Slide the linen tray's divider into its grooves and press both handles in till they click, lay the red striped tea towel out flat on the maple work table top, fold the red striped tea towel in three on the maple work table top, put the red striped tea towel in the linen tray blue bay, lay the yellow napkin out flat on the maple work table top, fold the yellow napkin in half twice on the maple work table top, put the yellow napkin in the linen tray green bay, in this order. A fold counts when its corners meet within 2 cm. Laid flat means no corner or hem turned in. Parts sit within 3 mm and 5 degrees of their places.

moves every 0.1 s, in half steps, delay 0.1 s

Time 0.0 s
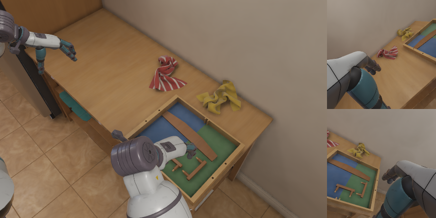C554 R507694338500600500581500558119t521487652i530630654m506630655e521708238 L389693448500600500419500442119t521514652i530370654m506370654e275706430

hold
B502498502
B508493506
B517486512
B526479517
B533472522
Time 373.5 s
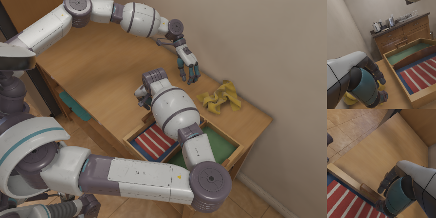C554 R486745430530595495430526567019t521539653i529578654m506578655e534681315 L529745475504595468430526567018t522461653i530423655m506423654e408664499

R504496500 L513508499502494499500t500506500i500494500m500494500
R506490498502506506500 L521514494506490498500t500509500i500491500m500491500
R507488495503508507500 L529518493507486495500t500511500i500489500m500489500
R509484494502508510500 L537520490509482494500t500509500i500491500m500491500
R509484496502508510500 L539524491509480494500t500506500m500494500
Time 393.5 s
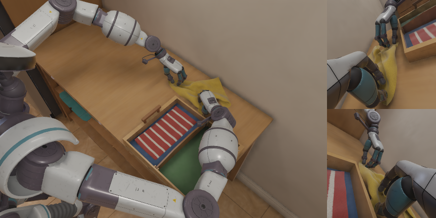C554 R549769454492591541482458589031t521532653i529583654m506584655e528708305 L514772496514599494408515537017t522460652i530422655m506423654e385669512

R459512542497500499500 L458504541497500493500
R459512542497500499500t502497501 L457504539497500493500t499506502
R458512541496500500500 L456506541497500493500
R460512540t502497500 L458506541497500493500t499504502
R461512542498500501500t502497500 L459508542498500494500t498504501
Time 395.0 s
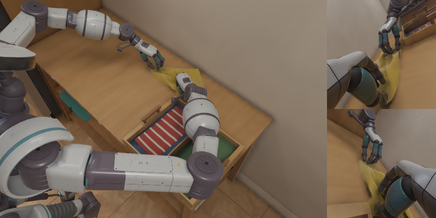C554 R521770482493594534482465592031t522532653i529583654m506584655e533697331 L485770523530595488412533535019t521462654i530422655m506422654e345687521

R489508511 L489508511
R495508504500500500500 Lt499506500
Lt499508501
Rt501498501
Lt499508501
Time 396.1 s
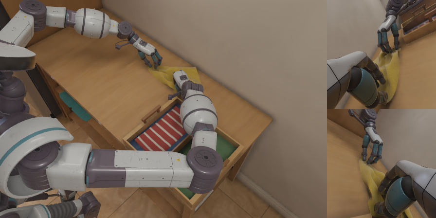C554 R518770485493594533482466592030t521533654i529583654m506584655e533696335 L482771526524597491410525536019t521461653i530422655m506422654e347681521

R498508505 L499510507510500526500
R494508507 L495512509510500524500t500509502
R488508509 L486510512508500520500
R481508512 L475510519506500515500
R473508517 L465508520
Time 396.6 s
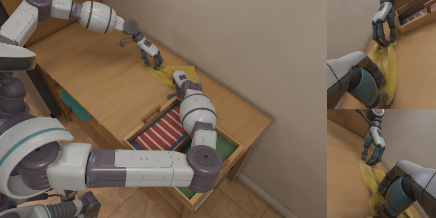C554 R517770486493594533482466592030t521533653i529583654m506584655e533696336 L481772527506600498407506537021t521463653i530422655m506422654e356670520

R465506520t501497500e500488526 L458508523t499506501
R463506519 L453508523t499505501
R463506519 L455508522
R464506512 L455508516t499505501
R465506503t500496501 L456508509t499505501
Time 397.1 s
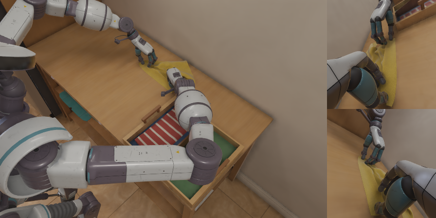C554 R509770490493594533482466592029t522534653i529583654m506584655e533694341 L471772532503600499407503537021t522463653i530422655m506422654e349668521

R463504493498500501500 L453508502
R460504486 L452508493t499505501i500499500
R458504482t500495501 L451508490
R458506482499500498500 L450506488
R460506481497500499500 L450506488t500506501
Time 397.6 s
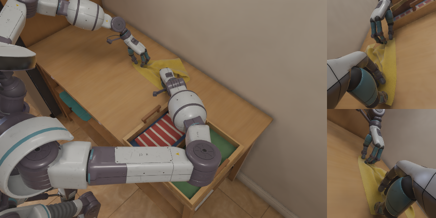C554 R499770489493594533482467592029t522534653i529583654m506584655e532698340 L460772532503600500407503537020t520462653i530422655m506422654e339667521

R461506479t499495501e499518486 L452506487
R462506476 L455506484t500506501
R463506472 L457508478
R464506469t499494501 L459508473i499501499
R466506468t499493501 L458508471e453510495
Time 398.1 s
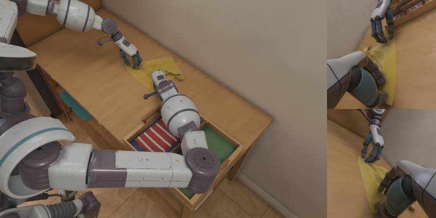C554 R489770484494595532482468593028t522534653i529583654m506584655e531703336 L450772528503600500407503537019t521461653i530421655m506422654e328665521

R465506467497500499500 L460508471t501507502
R465506467t499493501 L460508471e452516493
R465506467t499492502 L461506468e454518493
R468506468 L459506469i501500501
R465508467498500501500 L458506470498500501500t502506501
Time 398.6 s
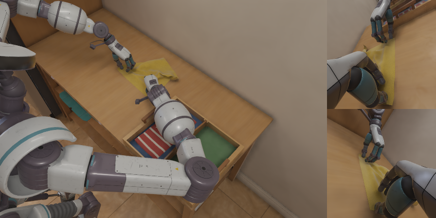C554 R480770475494595531481468593030t520533653i529583654m506584655e530708329 L440772520503600500407503537021t520463654i529422654m506422654e315667519

R465510467 L458506470t502505501
R467510466t501492501 L460506471e455510490
R468508468e498514479 L463506472t502505500e452522489
R472508473498500501500 L467506477
R480506482t502489501 L475506482t502505501
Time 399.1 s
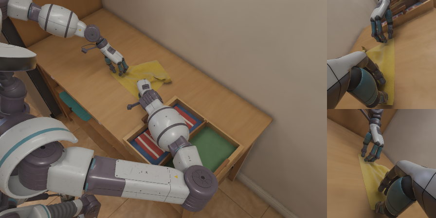C554 R471770467494595531481469593028t520534653i529583654m506584655e529711324 L430772512502600499407502537021t522464654i530422655m506422654e304669516

R488508487 L485506489
Rt502491501
Lt500504501
hold
Lt500503500
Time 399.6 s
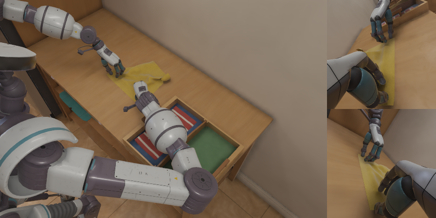C554 R469770465494595530481469593030t522533653i529583654m506584655e529712323 L428772510503600499407503537021t522463654i530422655m506422654e303669516

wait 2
Lt499503501
R502508499497500499500
R500508500496500500500 L500504500
R501508502491500499500 L501500502
R501510504488502498500t500492501 L501496502
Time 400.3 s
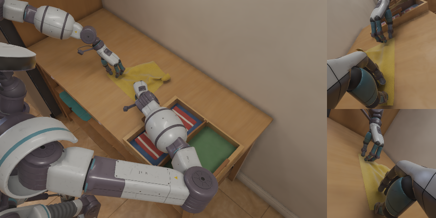C554 R469770465494596529481471594030t522532653i529583654m506584655e529710325 L428772510502600499407503537021t521463653i530422655m506422654e303669516

R500510504483502496500 L501490502
R499512503481500495500 L503484501t500499500
R499512503481500497500t499493502 L508474503t500494499i500504500m500503500
R500512504481500497500 L515466505499498498500t501493498i500503499m500501499
R500512504481500497500 L522456506499496498500t501487497i500508498m500504499
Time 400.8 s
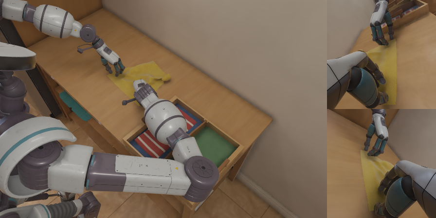C554 R468771466497599517481483597031t522531653i529583654m506584655e530707332 L428769511503600499407503537021t521464654i530423655m506422654e302668516

R501512504481500497500t500494501 L523452508499496498500t500497500i500501500m500502500
R501512502483500496500 L520456507499496498500t500497499i500503499m500501500
R502512499488500496500t499495500 L516468507t501491497i499507498m500504499
L510480504499498498500t500502500i500499500m500499500
Lt500498500i500501500m500501500
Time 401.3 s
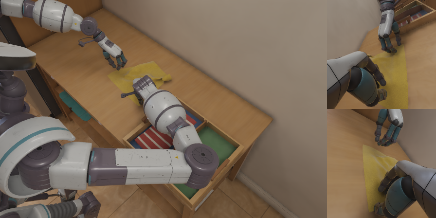C554 R468772467499600502480498598032t522531654i529583654m506584655e531703341 L433758512504600499406505534006t522454651i530430653m506426654e303665516

R502508499t499496500 L502500499t500495499i500503499m500502499
R502508499500500500500t499497501 Lm500503499
Lt499506502i500495502m500499501
Rt500498501 Li500493502
Rt500498500 L504500499499500498500
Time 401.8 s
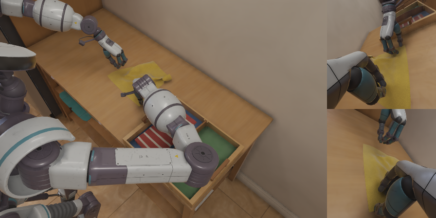C554 R468772467500600501481499598032t521531654i529583654m506584655e531703342 L434757512505600498406505534003t522452652i530430654m506427654e303665516

Rt500499500 L512496497499500496500
L522490496497500493500
L535482495497500486500e508502503
Rt499500500e501496497 L546476492494498481500
L559468491493498477500
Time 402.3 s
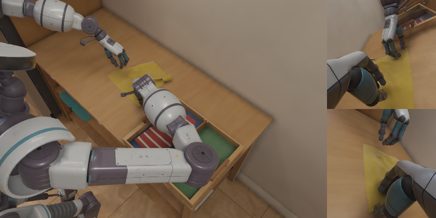C554 R468772467500600501480499598032t521531654i529583654m506584655e531703342 L438755511510599497406511533012t521458653i530426654m506426654e304665516

L568462492493496473500e517508506
Rt500501500 L573458494493494471500e522508506
L580450500493490466500e522510506
L587444506494486464500
Rt500501500 L587446513494480464500e525520507
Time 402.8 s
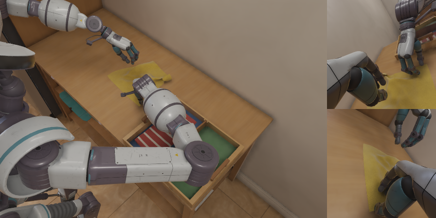C554 R468772467500600501481499598031t521532653i529583654m506584655e531701342 L456744509533594492410534528012t521458653i530426654m506426654e309666517

L587440523495476465500
L584442533496472467500
Rt501501500 L579448542494468470500
L572456551494462474500e531524507
L562466559494460481500e533526506
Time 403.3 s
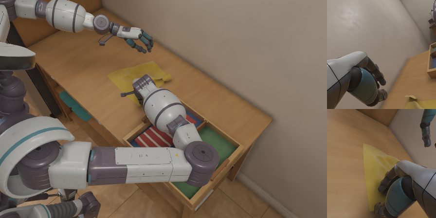C554 R468772466500600501481499598031t521532653i529583654m506584655e531701342 L478730516558581497419558508012t521458653i530426654m506426654e316671519

L555480566496454489500e535530506
L545494568494454496500e535532506
Rt501502500 L528514560493456503500e532536504
L515528554493458509500e531538503
L508536546491460516500e530534501
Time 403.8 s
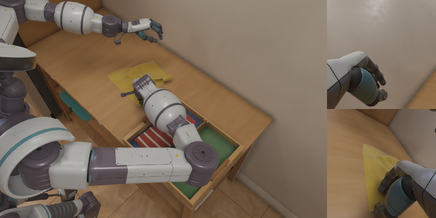C554 R468772466500600501480499598030t521532653i529583654m506584655e531702342 L490726531562577514426563477012t521458653i530426654m506426654e325677521

L499550535488464524500e532534500
L491562521486470529500e530534501
L484564509487476531500e528532500
L480566499485480532500e525530498
L479560491485486532500e525526498
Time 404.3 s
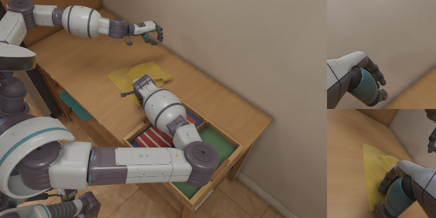C554 R468772466500600501480499598030t521533653i529583654m506584655e531702342 L488738539540589520426544450012t521458653i530426654m506426654e333685521

L477560481483492533500e525526498
L478552477485496532500e521524498
L479542474485498527500e520520496
Rt501501499 L481538473486500525500e516518498
L482532477489502520500
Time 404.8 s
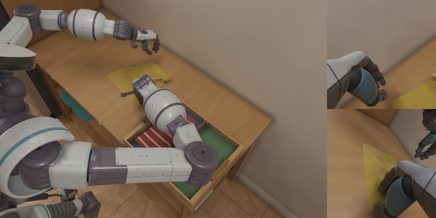C554 R468772466500600501480499598030t521533653i529583654m506584655e531702342 L482752534514599509421517441012t521458653i530426654m506426654e338691520

L486524482491502514500e510512498
L493512488494502511500
L497508493
Rt500499501
Rt500502501i500498500m500499500
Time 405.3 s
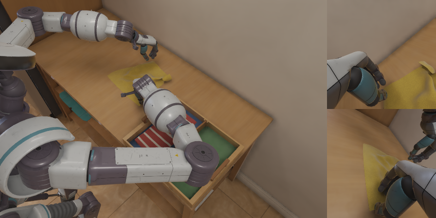C554 R468772466500600501480499598030t521533652i529583654m506583655e531702342 L478758529502600502419503441012t521458653i530426654m506426654e340693520

Rt500505499i500496499m500498499
Ri500496499m500497499
Rt500499500i500502500m500501500
L501508502
Rt500495502 L503518501
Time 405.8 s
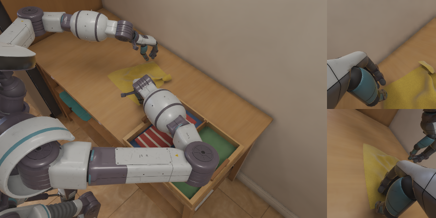C554 R468772466500600501480499598025t521536652i529581654m506582654e531702342 L478758529502600502419503441012t521458653i530426654m506426654e340693520

L504536500498500501500
Rt500495501 L507552501
Rt500495501 L505558502
Rt500494501 L505554502
L504538500
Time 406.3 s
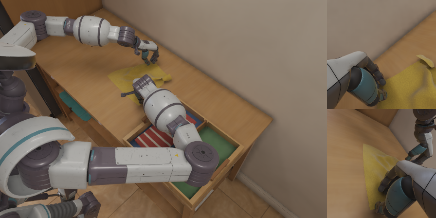C554 R468772467500600501480499598028t521535653i529583654m506583654e531702342 L479768529502600501419502441012t521458653i530426654m506426654e342698519

Rt500494501 L503526501
Rt500493501 L501514502
L500510500
L497510503500498500500
L497510508
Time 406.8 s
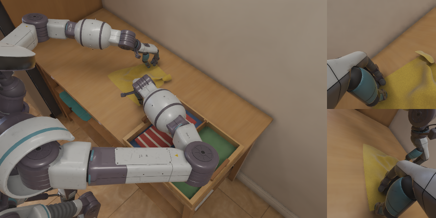C554 R468772467500600501480499598030t521532653i529583654m506583654e531702342 L480772529502600501419502441012t521458653i530426654m506426654e343701518

Rt501495501 L493510516500496500500
L490510523500494500500
L488510529500492500500
L486510529500492500500t498501500e492496501
Rt500496501 L484510530501492502500t497501500
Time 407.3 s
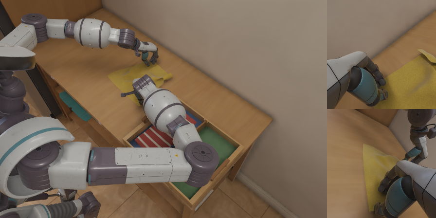C554 R468772467500600501480499598031t521532653i529583654m506583654e531702342 L478772534502600501423502437011t523458653i530426654m506426654e341701518

L484510530501492502500
L486510529500492500500
Rt501497501 L486510529500492500500t496501500
L487510531500492500500t496501500
L485510532503492501500
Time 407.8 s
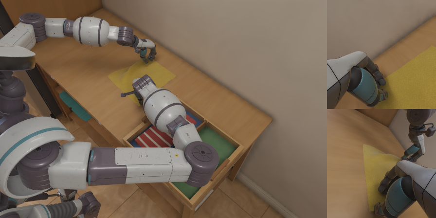C554 R468772467500600501480499598031t521532654i529583654m506583654e531702342 L475772540502600501426502432011t522458653i530426654m506426654e340700518

L485510532503490501500t496501500m500499501
L485510532501490502500
Rt500497500 L487510531500492500500
L489510530500494500500e494496502
L488510524502494499500t496500500m500498501
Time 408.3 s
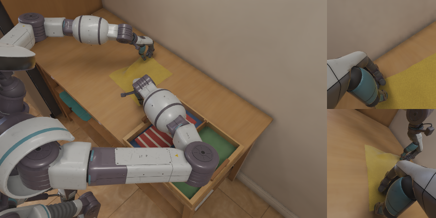C554 R468772466500600501480499598031t521532653i529583654m506583654e531702342 L472772547502600501432502427013t522460653i530426654m506426654e338700519

Rt500498501 L491508521
Lt496499500
L496510510501498502500t496498500
hold
Lt496497499
